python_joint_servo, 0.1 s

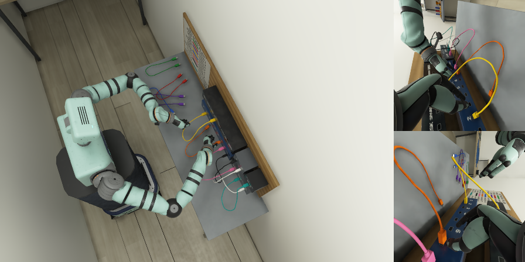R joints 58 56 -50 87 97 -43 -62, 629 -181 995, 71 0 -70, -1 100 0, 17, tips 12 18 105, 13 60 105, 5 36 62. L joints 69 30 -59 108 50 -87 28, 529 -22 1027, 66 26 -71, -36 93 0, 0, tips 13 -32 105, 14 -47 106, 5 -37 62. Torso joints 282. Base. Camera 287 -608 2576, 16 31 -94, 91 -42 2
right.servo_j([1.017, 0.971, -0.864, 1.523, 1.693, -0.753, -1.081])
right.gripper.move(0.017)
right.move_thumb(0.012, 0.018, 0.105)
right.move_index(0.013, 0.060, 0.105)
right.move_middle(0.005, 0.036, 0.062)
left.servo_j([1.208, 0.529, -1.034, 1.887, 0.874, -1.516, 0.484])
left.gripper.move(0.000)
left.move_thumb(0.013, -0.032, 0.105)
left.move_index(0.014, -0.047, 0.106)
left.move_middle(0.005, -0.037, 0.062)
torso.move(0.282)
base.move(0.000, 0.000, 0.000)

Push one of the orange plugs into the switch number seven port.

right.servo_j([1.008, 0.979, -0.854, 1.510, 1.715, -0.755, -1.108])
right.gripper.move(0.011)
right.move_thumb(0.012, 0.023, 0.105)
right.move_index(0.013, 0.055, 0.105)
right.move_middle(0.005, 0.037, 0.062)
left.move_middle(0.005, -0.037, 0.063)
